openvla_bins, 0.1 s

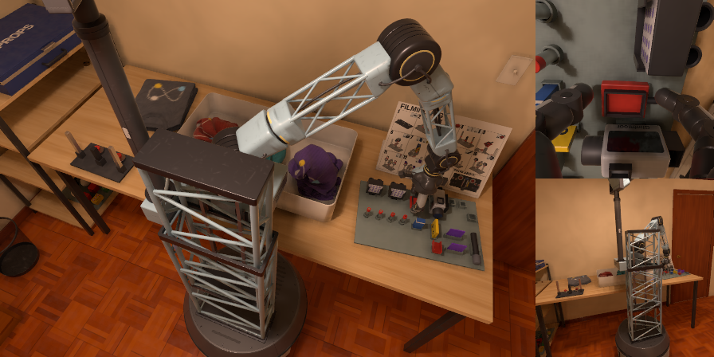R 571 80 1355, 0 59 81, 24 -78 58, 68, tips 0 -47 175, 30 125 157, 0 44 178, -30 125 157. Base. Camera 1181, 0 -61 -79

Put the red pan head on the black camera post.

128 130 131 128 128 128 115 128 128 128 128 128 128 128 128 128 128 128 128 128 128 128
